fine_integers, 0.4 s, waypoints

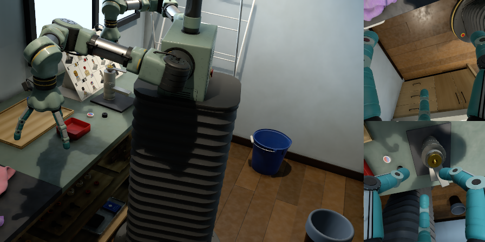R 429 -348 1051, 0 0 -100, -84 -54 0, 53, tips 0 -35 147, 30 17 147, -30 17 146. L 348 492 1138, 0 0 -100, 0 -100 0, 142, tips 0 82 147, 71 -41 147, -71 -41 147. Base. Camera -111 1419 1786, 8 -86 -50, -98 -15 11
42873,-34763,105075,-27566,15001,3,5333,0,-3477,14676,2985,1712,14658,-3020,1732,14644,34767,49237,113763,31414,-3,-29,14210,0,8201,14657,7110,-4104,14653,-7110,-4105,14652,0,0,0

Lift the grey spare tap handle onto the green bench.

43384,-37469,104286,-24995,19035,-4,5351,0,-3485,14674,2933,1680,14730,-2934,1700,14712,34766,49254,113755,31412,5,-15,14210,0,8201,14657,7110,-4104,14653,-7110,-4105,14652,12,39,4
